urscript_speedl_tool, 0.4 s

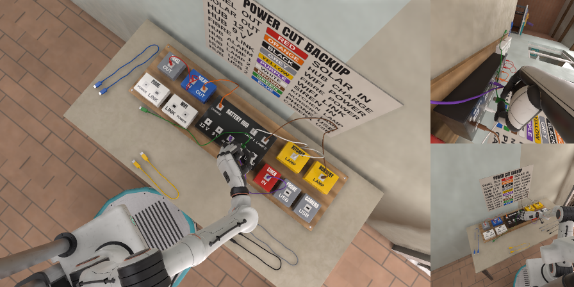R 107 1152 164, 51 41 75, -82 0 57, 1, tips 25 50 155, 26 81 157, 9 63 91, -15 61 81, -31 59 73. Base. Camera 1277, 0 99 15, 100 0 0

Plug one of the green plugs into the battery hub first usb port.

speedl(in_tool([0.036, -0.002, 0.017, 0.01, -0.03, -0.03]), a=5)
rq_move(254)
set_thumb([0.000, 0.000, 0.000])
set_index([0.000, 0.000, 0.000])
set_middle([0.000, 0.000, 0.000])
set_ring([0.000, 0.000, 0.000])
set_little([0.001, 0.000, 0.003])
set_base([0.000, 0.000, 0.000])
